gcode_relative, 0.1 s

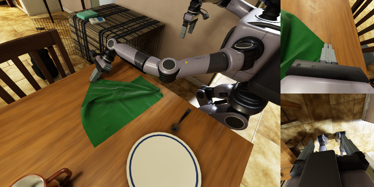R 403 18 889, 0 0 -100, 0 -100 0, 94. L 561 651 780, 16 65 -74, 97 -24 0, 2. Camera 40 888 1278, 42 -51 -75, -73 -68 6

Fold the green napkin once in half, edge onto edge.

T2 G91 G1 X-7.1 Y4.9 Z19.0 A-0.3 B0.1 C-0.5 S0.0
